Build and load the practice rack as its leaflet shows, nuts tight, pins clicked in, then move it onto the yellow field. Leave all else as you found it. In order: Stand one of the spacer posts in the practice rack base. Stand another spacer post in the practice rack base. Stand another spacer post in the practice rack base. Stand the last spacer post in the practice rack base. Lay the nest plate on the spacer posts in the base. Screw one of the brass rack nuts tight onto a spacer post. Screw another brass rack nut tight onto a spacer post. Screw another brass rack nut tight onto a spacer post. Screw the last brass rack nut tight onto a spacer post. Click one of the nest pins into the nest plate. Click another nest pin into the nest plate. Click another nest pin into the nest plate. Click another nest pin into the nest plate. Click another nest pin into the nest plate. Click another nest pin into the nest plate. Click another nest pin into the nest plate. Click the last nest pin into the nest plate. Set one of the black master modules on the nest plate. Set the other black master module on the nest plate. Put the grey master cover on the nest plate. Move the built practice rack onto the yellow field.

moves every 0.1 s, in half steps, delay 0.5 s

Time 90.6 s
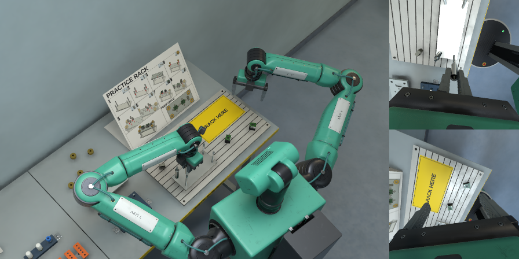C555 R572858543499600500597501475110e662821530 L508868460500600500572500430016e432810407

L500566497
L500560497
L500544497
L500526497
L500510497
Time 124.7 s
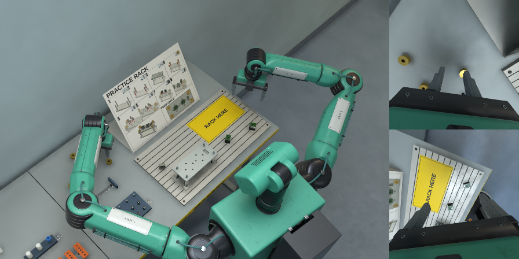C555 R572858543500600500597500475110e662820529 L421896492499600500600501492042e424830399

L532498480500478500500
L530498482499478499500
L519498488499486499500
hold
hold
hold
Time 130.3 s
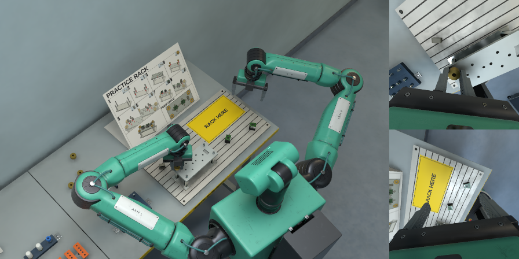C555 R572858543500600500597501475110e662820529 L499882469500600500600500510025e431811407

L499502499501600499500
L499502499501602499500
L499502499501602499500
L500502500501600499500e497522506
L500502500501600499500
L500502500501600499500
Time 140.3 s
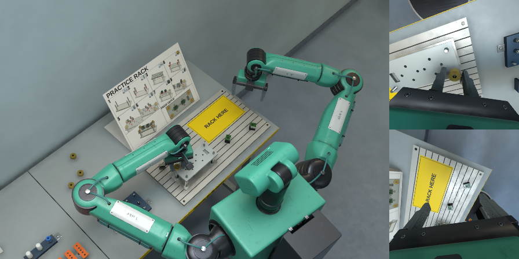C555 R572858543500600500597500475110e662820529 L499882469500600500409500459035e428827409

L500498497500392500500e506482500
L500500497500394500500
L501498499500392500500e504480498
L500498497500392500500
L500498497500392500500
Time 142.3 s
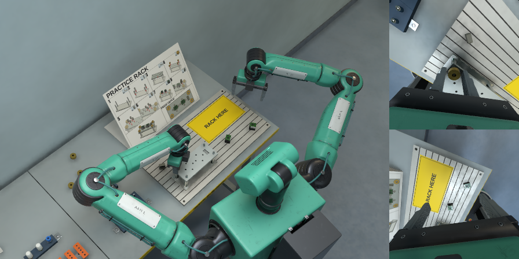C555 R572858543500600500597501475110e662820529 L499882469500600500519500598035e434805407

L500498497500590500500
L499498499501606499500
L499498499501610499500e490524502
L500498497501610499500
L501498499503610500500
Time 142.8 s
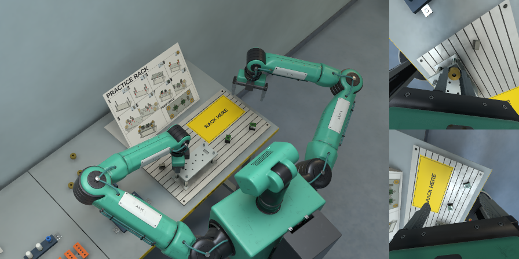C555 R572858543500600500597500475110e662820529 L499883469500600500496500600025e435803407

L501498499501608499500
L501498499501608499500e492526503
L503498500501608499500
L503498500501610499500
L504498498501610499500e493524502
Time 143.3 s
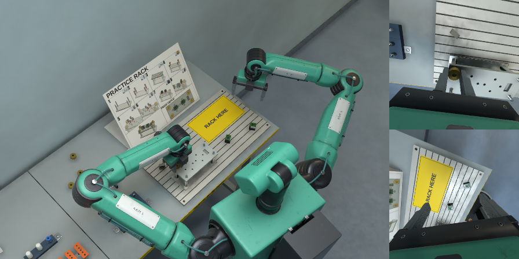C555 R572858543499600500597501475110e662820529 L499883469500600499579501561025e432809407

L504498498500608497500
L504498498500608497500e496520502
L504498498500608497500
L504498498500608497500
L504498498500608497500e497516503
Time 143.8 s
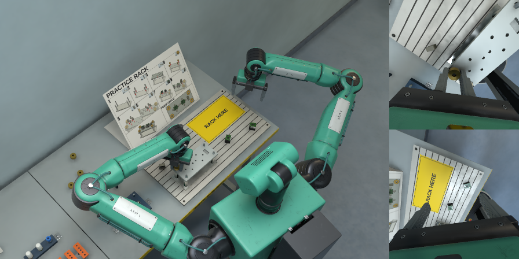C555 R572858543500600500597500475110e662820529 L499883469499600500593501464025e430816408

L504498498501608499500
L506498497501608499500
L504500496501608499500
L503500497500608497500e499518504
L503500497499610499500
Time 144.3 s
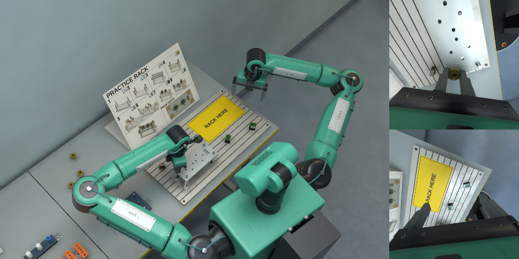C555 R572858543500600500597500475110e662821529 L499883469500600500517500402025e429822408

L504500496500610500500
L501500496500608500500e499518504
L501500496500608500500
L501500496500608500500
L501500496499602499500e497510500
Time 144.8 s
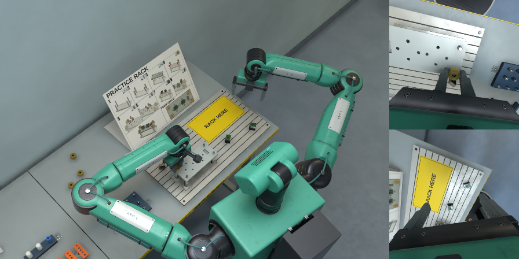C555 R572858543500600500597500475110e662820529 L499883470500600500425500434025e428826409

L500500494499564499500
L500500494500522500500
hold
hold
L498500496500492500515
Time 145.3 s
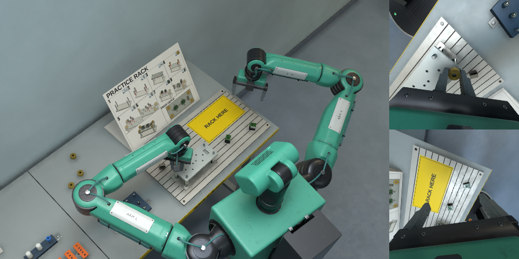C555 R572858543499600500597501475110e662820529 L499883470500600500405500530025e428831410

L498500496500478500509
L500498497500442500500
L500498497500408500500
L500498497500394500500
L500498497500392500500e503486500
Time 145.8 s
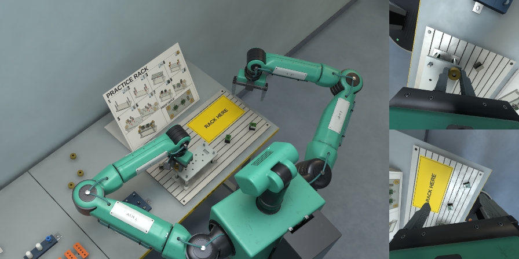C555 R572858543499600500597501475110e662821529 L499883470500600500417500556025e428831410

L501498499500392500500
L501498499500392500500e503484500
L500498497500392500500
L500498497500392500500e503482497
L500500497500392500500
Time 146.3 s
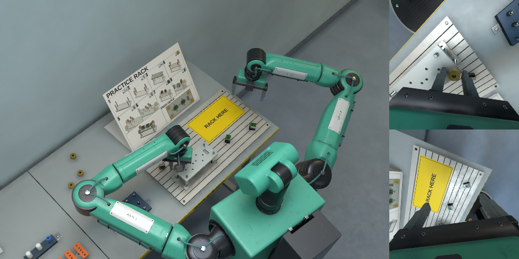C555 R572858543500600500597501475110e662821529 L499883469500600500400500498034e428830409

L500498497500392500500
L500498497500392500500e504482498
L500498497500392500500
L500498497500392500500
L500498497500392500500
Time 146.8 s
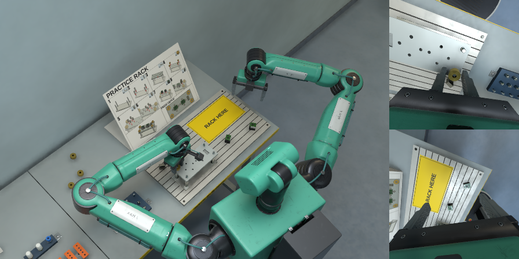C555 R572858543500600500597500475110e662820529 L499883469500600500450500413034e428825409

L499498499499392501500e506478500
L500500497499392501500
L501498499501392501500
L500498497500392500500e507478498
L500498497500392500500
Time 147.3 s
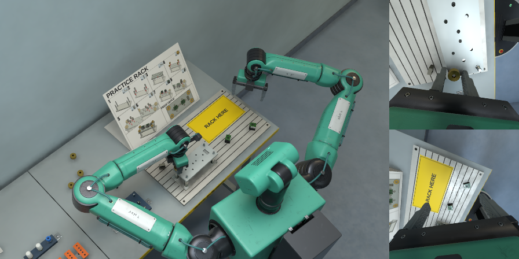C555 R572858543500600500597501475110e662820529 L499883469500600500548500412034e429820408

L500498497500392500500
L501498499500392500500
L500498497499392501500e510476501
L500498497499392501500
L500498497500392500500
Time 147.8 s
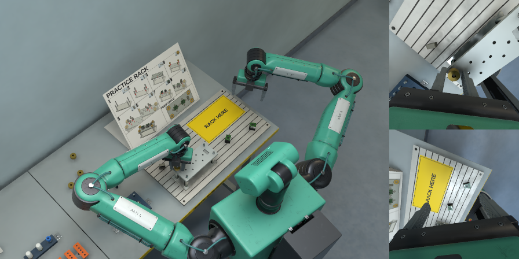C555 R572858543500600500597500475110e662820529 L499883469500600500600500495034e430814408

L500498497500392500500e510474498
L500498497500398500500
L500498497500436500500
L500500497500476500466
L499500499500502500500
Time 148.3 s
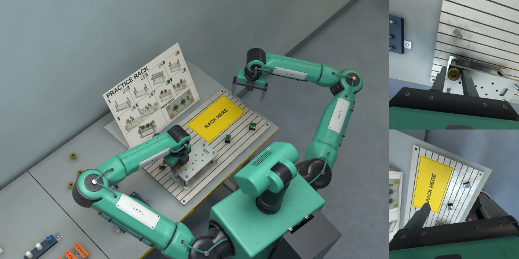C555 R572858543500600500597500475110e662821529 L499883469500600499556500583034e433808407

L499498499500520500500
L499498499500554500500
L499498499500586500500
L500498497501600501500e493522505
L500498497503602500500
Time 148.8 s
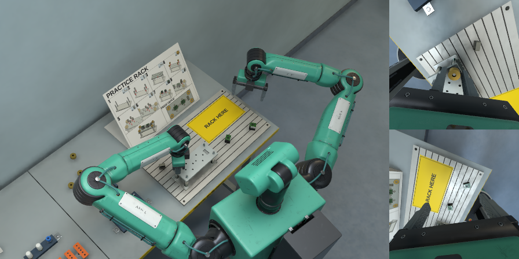C555 R572858543500600500597501475110e662820529 L499883469500600500489500599026e434803406

L501498499501604499500
L501498499501604499500e493524505
L501500499501602499500
L501500499501602499500
L501500499501602499500e493522502
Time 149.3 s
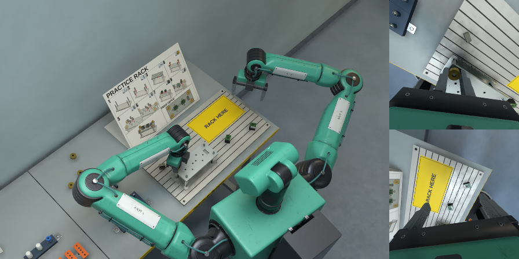C555 R572858543500600500597500475110e662820529 L499883469500600500544501590025e433807407

L501500499501602499500
L501500499501604499500
L504500498501604499500
L504500498500604497500e494520503
L504500498500602497500
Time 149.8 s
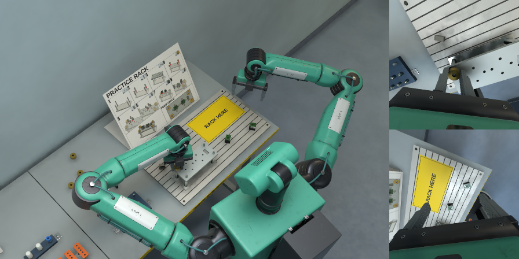C555 R572858543500600500597501475110e662820529 L499883469499600500599501513025e431814408

L504500498500604497500
L504500498500604497500
L504500498501602499500e499518504
L504500496501602499500
L504500496500604500500
